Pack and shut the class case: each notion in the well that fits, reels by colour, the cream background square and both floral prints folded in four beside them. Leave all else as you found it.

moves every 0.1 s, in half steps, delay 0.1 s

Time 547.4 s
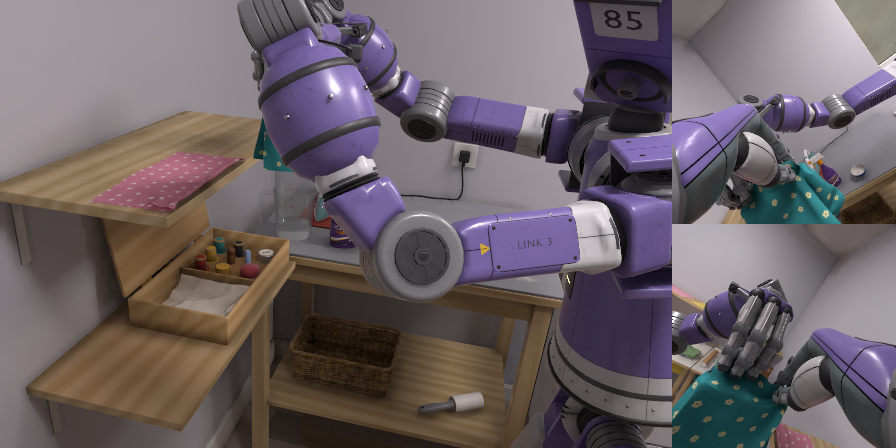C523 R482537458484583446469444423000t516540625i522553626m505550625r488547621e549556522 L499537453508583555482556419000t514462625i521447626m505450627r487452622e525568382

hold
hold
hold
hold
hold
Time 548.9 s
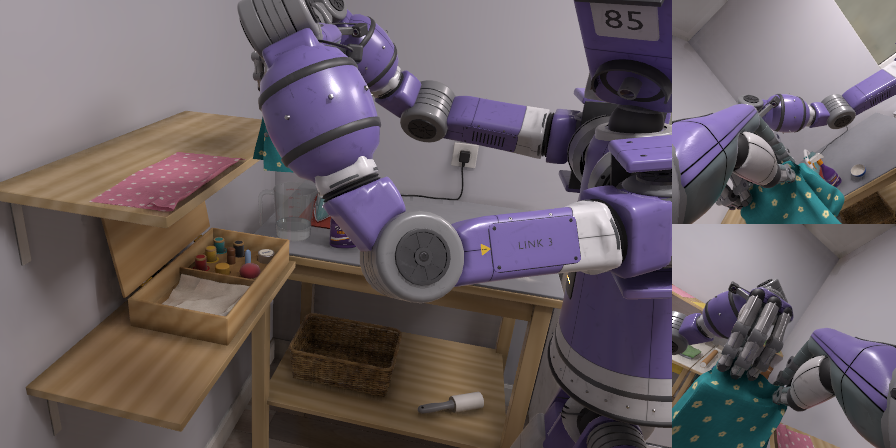C523 R482537458484583446469444423000t516540625i522553626m505550625r488547621e549556522 L499537453508583555482556419000t514462625i521447626m505450627r487452622e525568382

R498520502 L500520500
R498536502498500500500 L498534500502500500500
R498546500496500503500 L498544502
R498556500496500503500 L496554503502500500500
R498562502496500501500 L498560500502500500500
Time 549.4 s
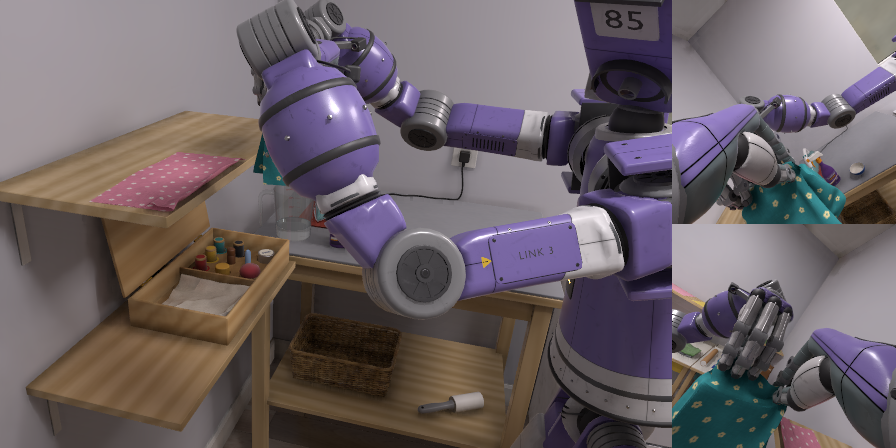C523 R482544458483582446469443424000t516540625i522552626m505550625r488547621e550562524 L499543453508583556482556419000t514462625i521447626m505450627r487451622e526573381

R496564503496500501500 L498564500504500497500
R496562503496500503500 L498564500
R498562500496498503500 L498564500502502500500
R500562500496498501500 L498564500502500500500
R500560500496500501500 L498564500504500499500
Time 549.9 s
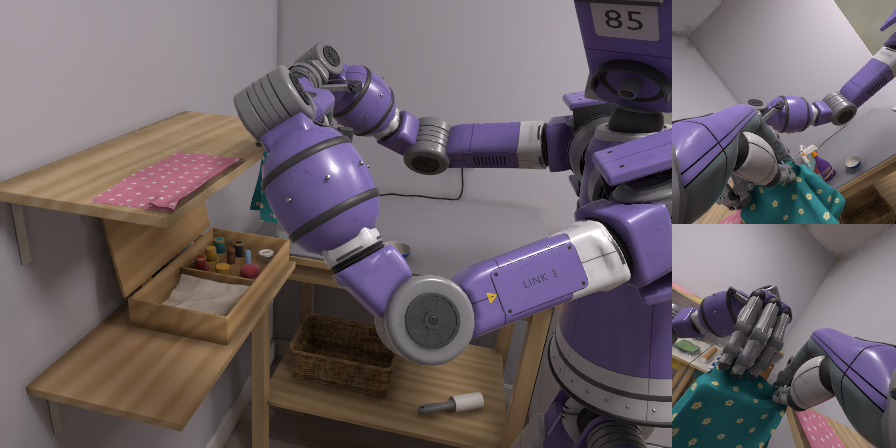C523 R481561458481580443470440426000t516540625i522552626m505550625r488547621e553576526 L498560453509581558482558421000t514462625i521447626m505450627r487452622e531585378

R498562500496500503500e517540508 L498566498
R498562500496500503500 L498562500502500500500
R498560502496500501500 L498560502502500500500
R498554502496500501500 L498554502
R498540500 L498542500502500498500
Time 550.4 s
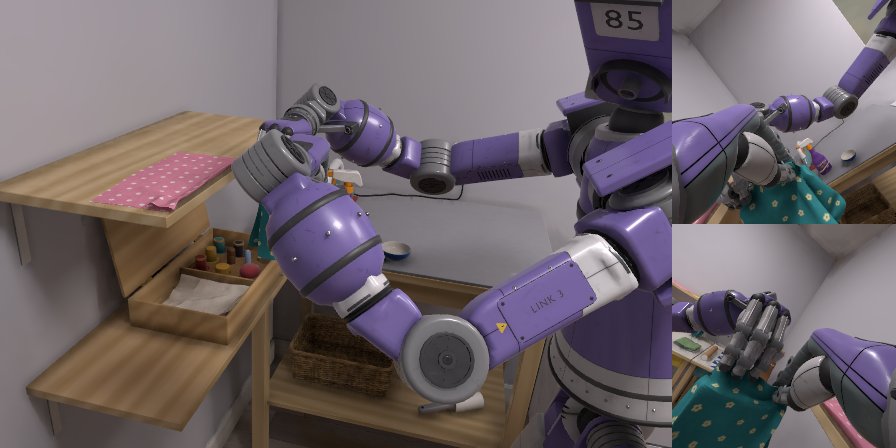C523 R481577458481578440471437428000t516540625i522552626m505550625r488547621e557587527 L498577454509580560482561422000t514462625i521447626m505450627r487452622e537596377

R500528500 L500528500
R500520502498500500500 L500520500
L500510500
L500504500500500500500
R500500500 L500500500
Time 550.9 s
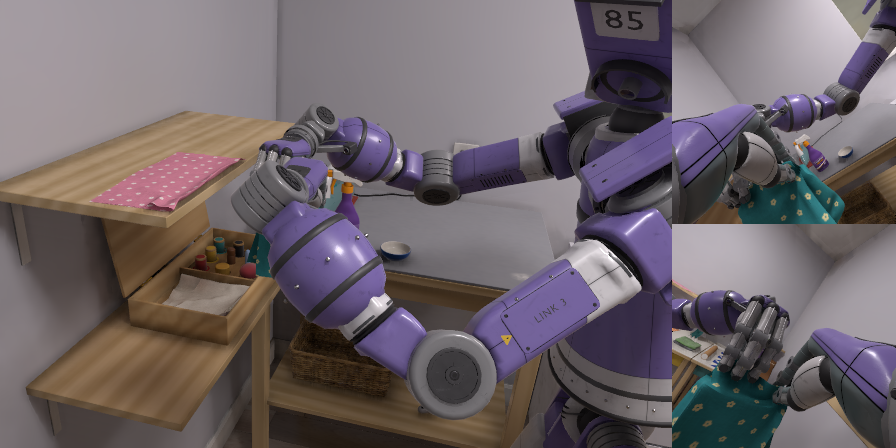C523 R480584459480576438471435429000t516540625i522552626m505550625r488547621e559592526 L498584454510579561483561423000t514462625i521447626m505450627r487452622e539600376

hold
hold
hold
R498506500 L498506500
R496522501500500498500e495524495 L498520500500500498500e498518498
R496538501e489550496 L498536500e492540499
